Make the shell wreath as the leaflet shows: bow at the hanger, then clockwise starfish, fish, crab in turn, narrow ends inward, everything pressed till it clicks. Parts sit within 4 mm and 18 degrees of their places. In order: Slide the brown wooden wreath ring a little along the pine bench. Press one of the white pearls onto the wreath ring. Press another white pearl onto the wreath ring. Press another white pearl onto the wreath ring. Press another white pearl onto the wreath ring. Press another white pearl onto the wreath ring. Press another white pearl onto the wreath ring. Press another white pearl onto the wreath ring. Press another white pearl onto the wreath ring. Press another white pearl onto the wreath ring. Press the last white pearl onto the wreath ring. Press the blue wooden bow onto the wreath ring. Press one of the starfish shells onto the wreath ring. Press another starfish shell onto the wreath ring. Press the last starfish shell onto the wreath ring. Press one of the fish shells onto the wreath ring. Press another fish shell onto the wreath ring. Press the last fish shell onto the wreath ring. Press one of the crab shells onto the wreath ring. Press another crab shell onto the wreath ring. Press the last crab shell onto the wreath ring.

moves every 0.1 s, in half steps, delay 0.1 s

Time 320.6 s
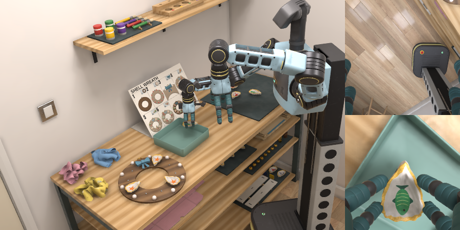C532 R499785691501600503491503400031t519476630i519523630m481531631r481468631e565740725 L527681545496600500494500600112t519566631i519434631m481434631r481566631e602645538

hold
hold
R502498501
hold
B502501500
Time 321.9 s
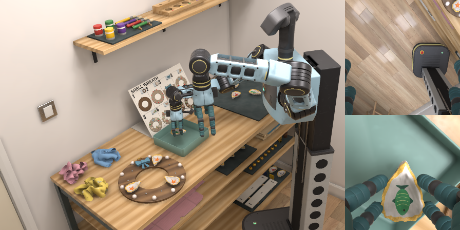C532 R480785673501600503491503400031t519476630i519524630m481531631r481468631e548740708 L509681526496600500493500600112t519566631i519434631m481434631r481566631e585645522

B552545500
B554546501
B554546501
B552544501
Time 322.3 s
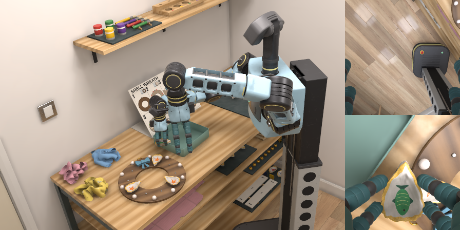C532 R457785649501600503491503400031t519476630i519524630m481531631r481468631e523740682 L486681502496600500493500600112t519566631i519434631m481434631r481566631e561645496

B549542500
B545539500
B540535500
B535529501
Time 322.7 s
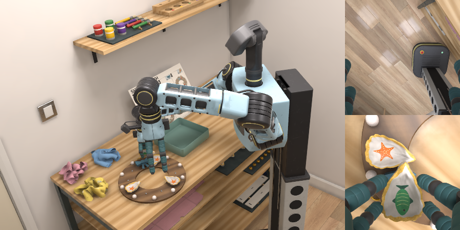C532 R441785632501600503491503400031t519476630i519524630m481531631r481468631e509740668 L470681485496600500493500600112t519566631i519434631m481434631r481566631e547645482

B528524501
B520518500
B512511500
hold
